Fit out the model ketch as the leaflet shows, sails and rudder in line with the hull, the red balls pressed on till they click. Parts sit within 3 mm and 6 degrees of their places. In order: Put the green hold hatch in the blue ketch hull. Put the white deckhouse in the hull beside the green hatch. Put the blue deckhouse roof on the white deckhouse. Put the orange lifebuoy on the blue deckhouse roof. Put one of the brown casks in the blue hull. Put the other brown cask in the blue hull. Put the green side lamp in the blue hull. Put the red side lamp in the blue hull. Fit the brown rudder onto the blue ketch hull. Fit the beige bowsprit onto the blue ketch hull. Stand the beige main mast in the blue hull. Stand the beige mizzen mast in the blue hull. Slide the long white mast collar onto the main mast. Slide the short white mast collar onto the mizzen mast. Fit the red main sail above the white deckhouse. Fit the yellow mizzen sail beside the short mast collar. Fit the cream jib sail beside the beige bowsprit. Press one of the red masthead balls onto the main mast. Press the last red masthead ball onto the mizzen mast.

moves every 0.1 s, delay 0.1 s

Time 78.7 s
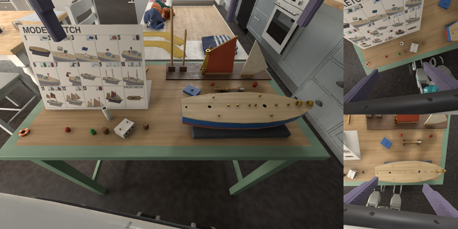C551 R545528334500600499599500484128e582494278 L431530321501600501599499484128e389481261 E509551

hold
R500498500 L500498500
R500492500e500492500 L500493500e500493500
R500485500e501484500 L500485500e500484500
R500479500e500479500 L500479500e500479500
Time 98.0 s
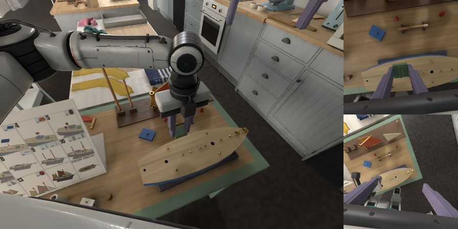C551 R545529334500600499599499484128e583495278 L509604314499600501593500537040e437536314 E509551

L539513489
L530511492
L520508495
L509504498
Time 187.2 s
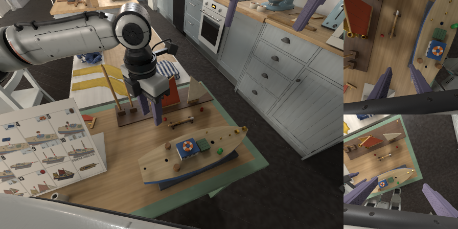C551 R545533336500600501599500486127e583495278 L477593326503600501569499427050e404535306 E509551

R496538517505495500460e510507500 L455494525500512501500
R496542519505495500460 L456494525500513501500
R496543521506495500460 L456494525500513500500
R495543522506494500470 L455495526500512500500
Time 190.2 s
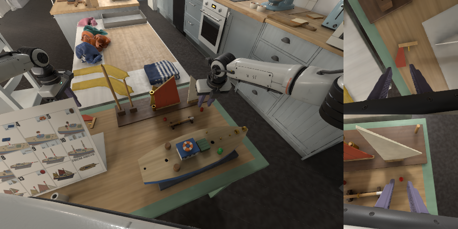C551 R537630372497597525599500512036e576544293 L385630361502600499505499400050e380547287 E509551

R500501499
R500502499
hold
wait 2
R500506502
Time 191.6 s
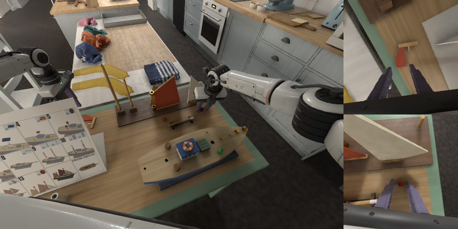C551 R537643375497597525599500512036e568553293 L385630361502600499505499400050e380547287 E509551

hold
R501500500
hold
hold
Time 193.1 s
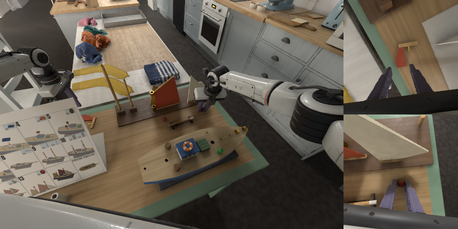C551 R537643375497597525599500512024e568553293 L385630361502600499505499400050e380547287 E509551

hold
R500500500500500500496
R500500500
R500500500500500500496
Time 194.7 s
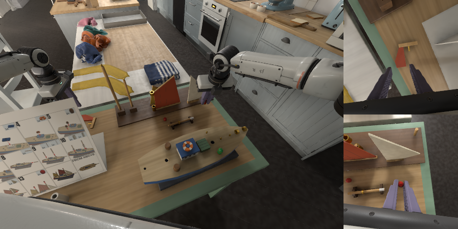C551 R536620368497597526599500512015e583535291 L385630361502600499505499400050e380547287 E509551

R497467470
R496470468
R494476465
R493482461
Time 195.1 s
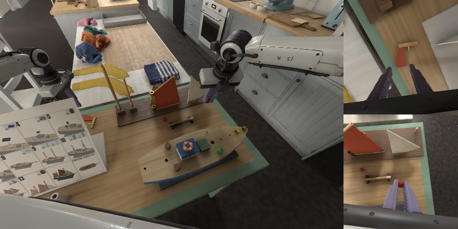C551 R535606354497597526599500512015e592525286 L385630361502600499505499400050e380547287 E509551

R493487458
R493490457
R494495459
R496500463
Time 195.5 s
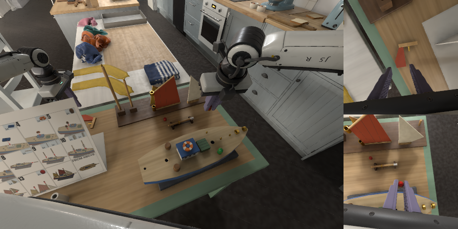C551 R532600336497597526599500512015e599520281 L385630361502600499505499400050e380547287 E509551

R497510472
R497516482
R497517489e499503502
R498513494
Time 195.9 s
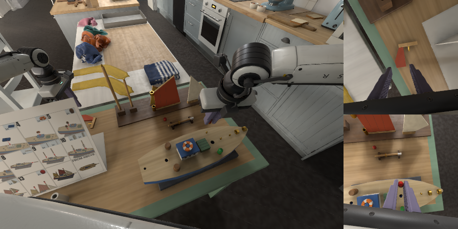C551 R531605325497597525599500511015e600521280 L385630361502600499505499400050e380547287 E509551

R499508497
R500505498
hold
hold
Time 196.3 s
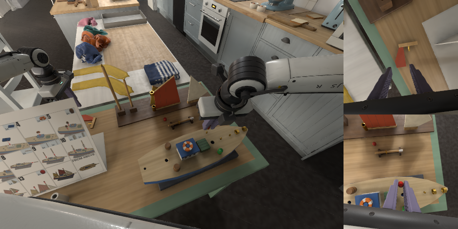C551 R531608324497597525599500512015e600522281 L385630361502600499505499400050e380547287 E509551

hold
R501503500
R502507500
R501509500
R501509501
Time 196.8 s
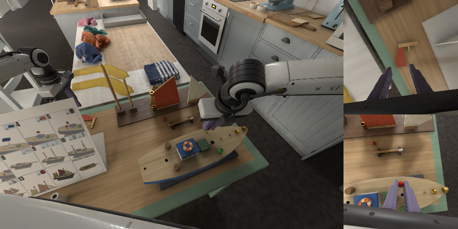C551 R531610324497597525599500512015e600523281 L385630361502600499505499400050e380547287 E509551

R501509501
R501508500
R501505500
hold
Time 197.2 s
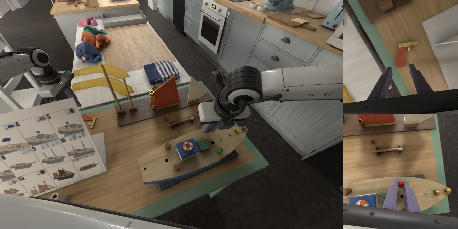C551 R531614324497597525599500512015e600525281 L385630361502600499505499400050e380547287 E509551

hold
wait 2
R499501500
R499502500
R499503500
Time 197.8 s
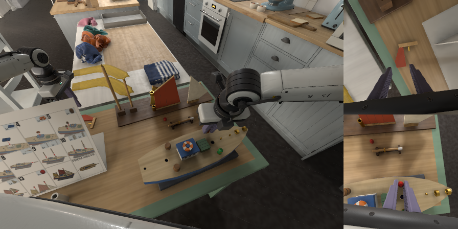C551 R531614324497597525599500512015e600525281 L385630361502600499505499400050e380547287 E509551

R500503500
R500503500
R500502500
R500502500
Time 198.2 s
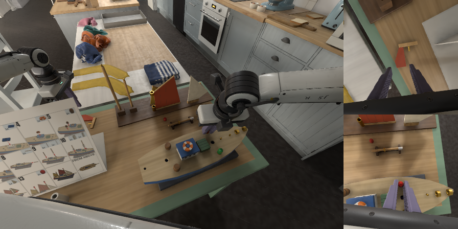C551 R531615324497597525599500512015e600526282 L385630361502600499505499400050e380547287 E509551

hold
hold
hold
R500502500
R500503500
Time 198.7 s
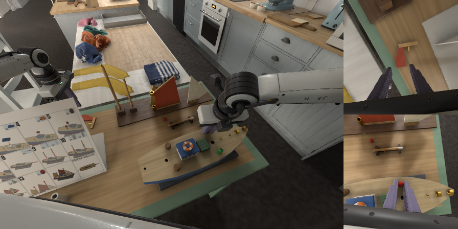C551 R531616324497597525599500512015e600526282 L385630361502600499505499400050e380547287 E509551

R500504500
R500504500
hold
hold
R500503500500500500521
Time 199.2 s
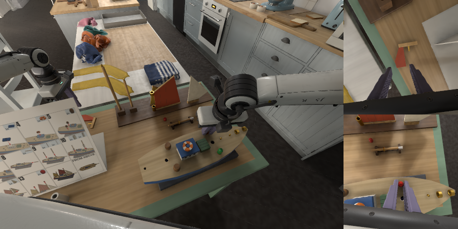C551 R531617324497597525599500511015e600527282 L385630361502600499505499400050e380547287 E509551

hold
hold
hold
hold
hold
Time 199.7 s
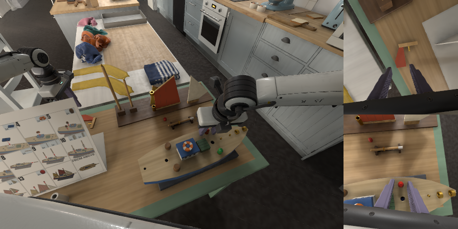C551 R531618324497597525599500512036e599527282 L385630361502600499505499400050e380547287 E509551

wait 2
R500491499 L501506500
R500481498 L502512501
R500472498 L503519501
R501469497499502500500 L503523500500499500500
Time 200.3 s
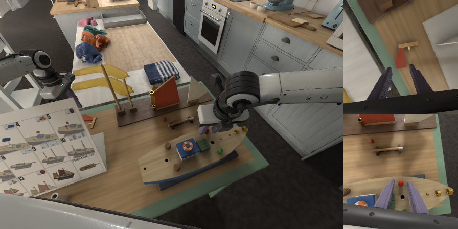C551 R531612324497597525599500512036e601523281 L385634361502600499506499400050e381549288 E509551

R501472496498508500500 L503522500
R501478497497514501500 L503518500
R502483498496516501500 L503513500
R502484499496517501500e494489501 L502509500
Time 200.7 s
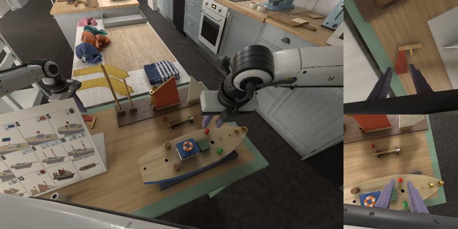C551 R532601322500597523600501497036e600518280 L387642361502600499506499400050e383552290 E509551

R501484499496517501500e493488501 L501505500
R501483499496517501500 L500503500
R501483499496517501500
R501484498496516501500
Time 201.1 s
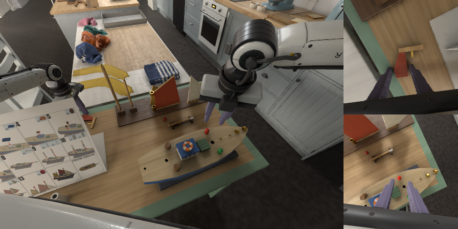C551 R532594322503599516596502471036e597513280 L387645361502600499506499400050e384553290 E509551

R501484498496516501500
R501485498497517501500
R501487498497514501500
R501489499497511501500
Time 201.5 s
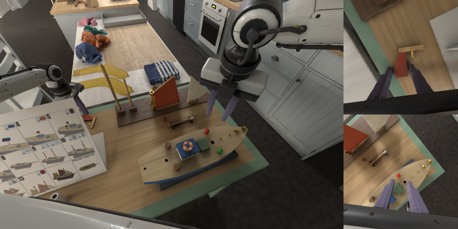C551 R533587321505599510586501448036e596511280 L387645361502600499506499400050e384553290 E509551

R501492499498508500500
R500495500499506500500
R500497500499504500500
R500498500
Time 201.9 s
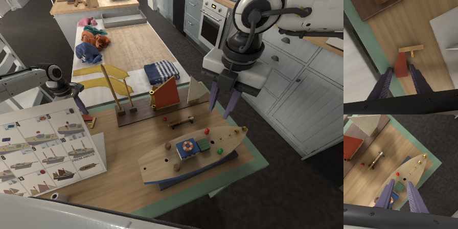C551 R533584320505600507580500439036e595510280 L387645361502600499506499400050e384553290 E509551

hold
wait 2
L500500500500500500496
hold
hold
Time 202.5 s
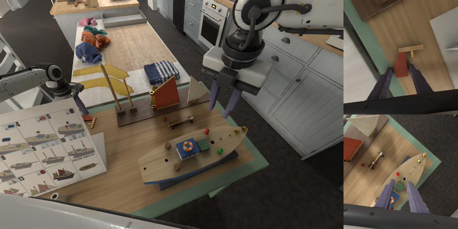C551 R533583320505600506579500438036e595509280 L387645361502600499506499400050e384553290 E509551

hold
L500500500500500500496
hold
L500500500500500500496
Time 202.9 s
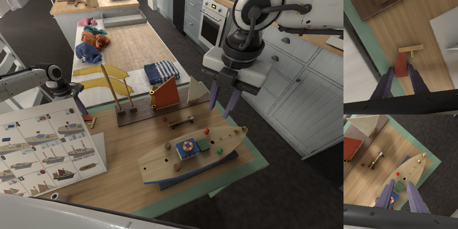C551 R533583320505600506579500438036e595509280 L387645361502600499506499400042e384553290 E509551

hold
L500500500500500500496
hold
L500500500500500500496
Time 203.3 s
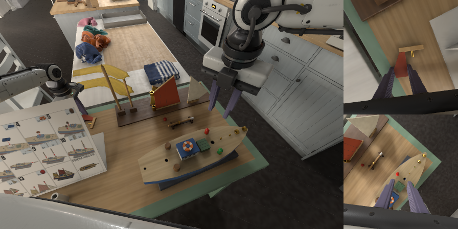C551 R533583320505600506579500438036e595509280 L387645361502600499506499400036e384553290 E509551

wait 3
L501490500
L501478500
L500465501
L500457500
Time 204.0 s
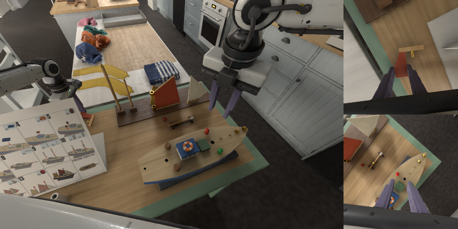C551 R533583320505600506579500438036e595509280 L387636361502600500506500400036e381550288 E509551

L500451499
L500450498e493480495
L502450499500499499500e495480497
L506451499500498497500
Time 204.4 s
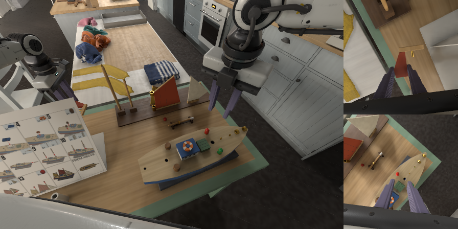C551 R533583320505600506579500438036e595509280 L388614361502600500507500400036e378541286 E509551

L511453499500497495500
L514454498500496493500
L515453499500495492500
L515453500500495492500
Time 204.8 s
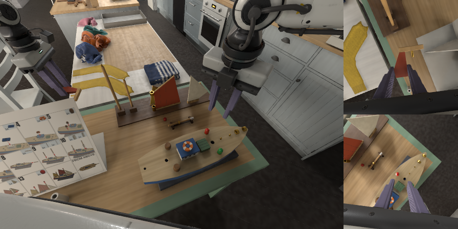C551 R533583320505600506579500438036e595509280 L393593360512599502513500401036e377536285 E509551

L515453500501496493500
L517455499501496493500
L524463497501494492500e500489499
R500499500500501500504 L533474496502493490500e495494493
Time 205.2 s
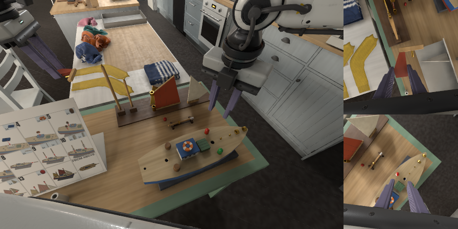C551 R533583320505600506579500438036e595509280 L401574360522597505521500402036e378531285 E509551

R499495500500504501500 L542485494504492488500e490501488
R498489500500507501500 L548492493505490487500
R497483500499512501500 L551494493505490487500
R496479500498515502500 L551494494505490486500
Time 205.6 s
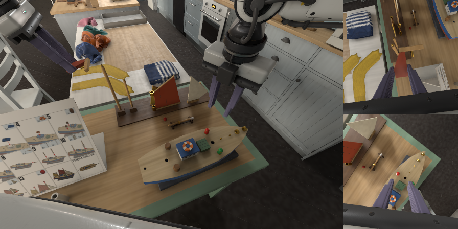C551 R532579320504600505571500430040e594507279 L421569357537591516534502406036e373533280 E509551

R496477501498516502500 L551495494505490486500
R496477501499517502500e494486496 L552496494505491487500
R496476501499517502500 L551497493505491487500
R497476501499516502500 L548498493506491486500
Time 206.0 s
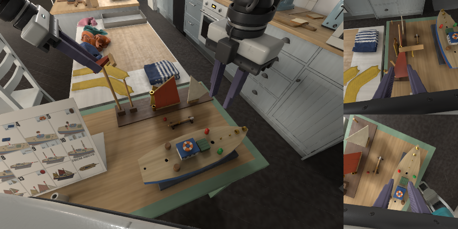C551 R530568321502600502551501414040e592502278 L444566355550581529548502412036e370535275 E509551

R496477501499516502500 L542502493507492486500
R495479501499517502500 L537506493509493486500
R493483502499517501500 L533507492511493486500
R490489504499517501500 L532507492511494487500
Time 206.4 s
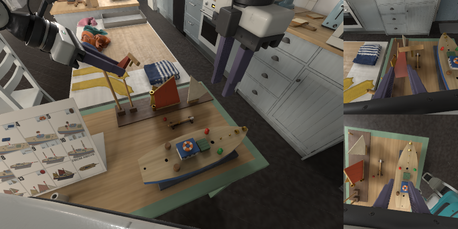C551 R528559321500600500528500404040e589498277 L460568352561565545559502419036e367538268 E509551

R487494505500516500500 L532507492511494487500
R485497506500516500500 L531508493510494487500
R485498505500515500500 L528507492509495488500
R486499504500513500500 L525506492508495490500
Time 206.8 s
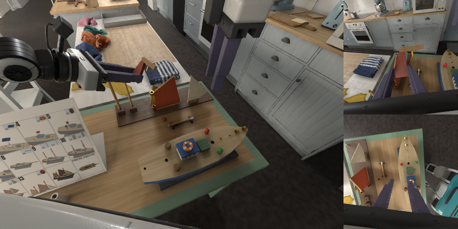C551 R522557323499600499504500400040e582496279 L473571348566545560566502425036e366541266 E509551

R487499504500512500500 L523505492508495490500
R487499504500513500500 L523505492508496490500
R487499504501513500500 L521506492509496490500e508531506
R486498504501513500500 L519507491510496490500e509538502
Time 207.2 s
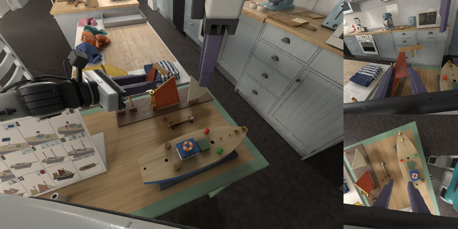C551 R516557325500600500484500401040e576495280 L483574345567528568571501430036e369550269 E509551

R486498505500513501500 L517509488511496490500
R485498505500514501500 L516510487511497490500
R485498506500515500500e482495501 L515510488510497491500
R484497506500516500500 L512509489508497493500
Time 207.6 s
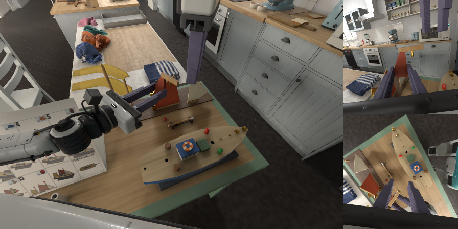C551 R509556327499600500463499407040e569494281 L491578339566507574575501433036e374569267 E509551

R483497506501517500500 L508507492506498495500
R484498505501516500500 L505505495504499497500
R486498504500513500500 L504503497503500498500
R489499504500511500500
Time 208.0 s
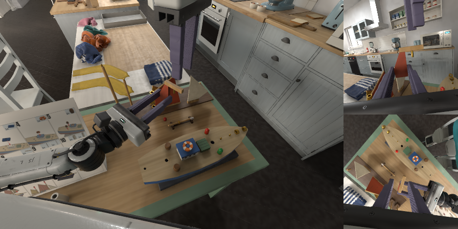C551 R503555329499600500443500418040e560493282 L493580337565498576576501435036e378578263 E509551

R492500503500508500500
R494500501500505500500 L500500499
R497500500
R499500500501501500500
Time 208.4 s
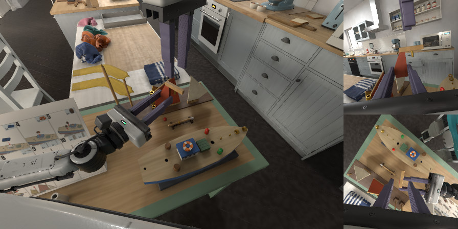C551 R500555330500600500436500423040e557493282 L493580336565498576576501435036e378578263 E509551

hold
hold
R500504500500500500496
R500509499
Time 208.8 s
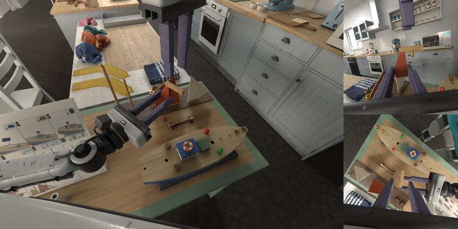C551 R500555330499600501435500424040e557493282 L493580336565498576576501435036e378578263 E509551

R500514498
R500517498
R500519499
R501519500499500501496
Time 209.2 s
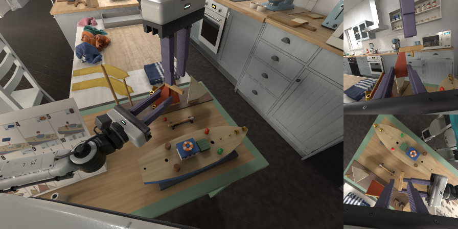C551 R500562329500600500435500424036e559495284 L493580336565498576576501435036e378578263 E509551

R501516499
R500511499500499500496
R499506499
R500503499 L500500500
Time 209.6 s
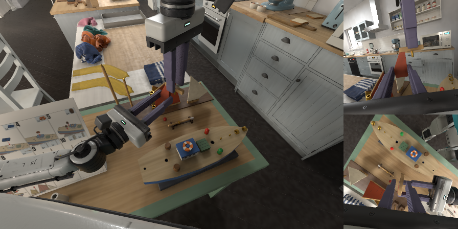C551 R500568329499600500436499423028e560497285 L493580336565498576576501435036e378578263 E509551

R501502500
hold
hold
R499500500500500500503
R499500500500500500494
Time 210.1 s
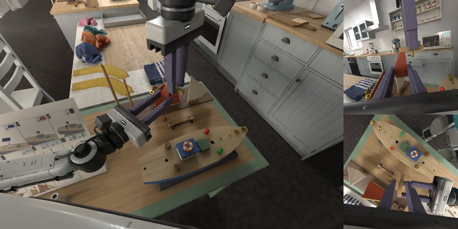C551 R500568329499600500436499423028e561497285 L493580336565498576576501435036e378578263 E509551

hold
R500500500500500500494
hold
hold
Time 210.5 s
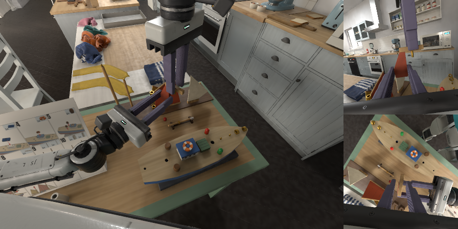C551 R500568329499600500436499423026e560498285 L493580336565498576576501435036e378578263 E509551

R500500500500500500494
hold
hold
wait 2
R500500500500500500494
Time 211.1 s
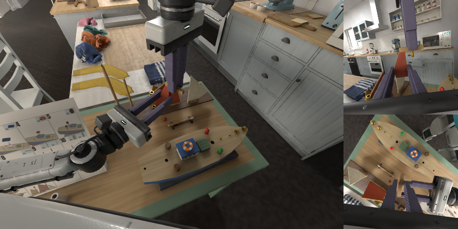C551 R500568329499600500436499423020e560498285 L493580336565498576576501435036e378578263 E509551

hold
R500500500500500500495
hold
R500500500500500500497
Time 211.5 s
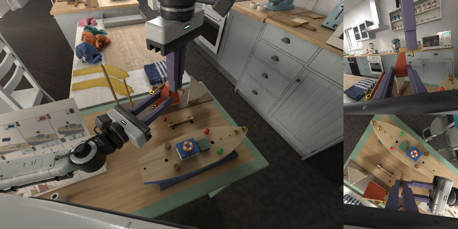C551 R500568329499600500436499423010e560498285 L493580336565498576576501435036e378578263 E509551

hold
hold
hold
L500500500500500500520
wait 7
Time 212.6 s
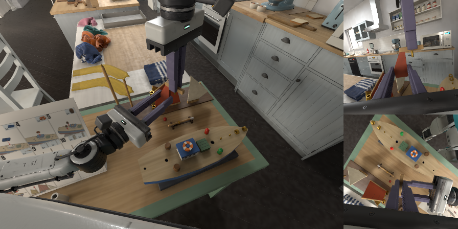C551 R500568329499600500436499423009e560498285 L493580336565498576576501435037e378578263 E509551

hold
hold
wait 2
L495500494
L489500489
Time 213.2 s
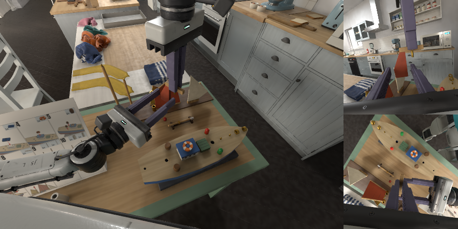C551 R500568329499600500436499423009e560498285 L493580336565498576576501435056e377577262 E509551

L482499492499499501500
L477499501497499502500
L476500514495498503500
L476499524494497504500
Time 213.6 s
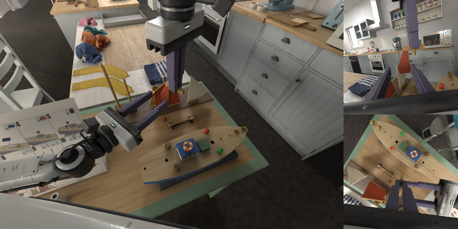C551 R500568329499600500436499423009e560498285 L485580335564502577577501436056e370568259 E509551

L476499528494497505500
L475499528494498506500
L474500528493498506500
L475499526493497505500
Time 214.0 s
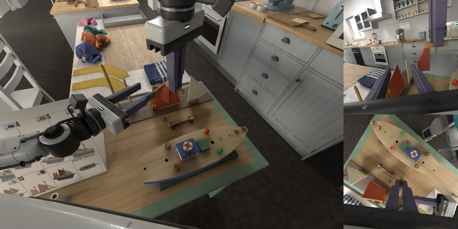C551 R500568329499600500436499423009e560498285 L474580347561514578579501439056e366556261 E509551

L479497519492498507500
L483495511490500508500
L485493507489501508500
L486494505489501508500
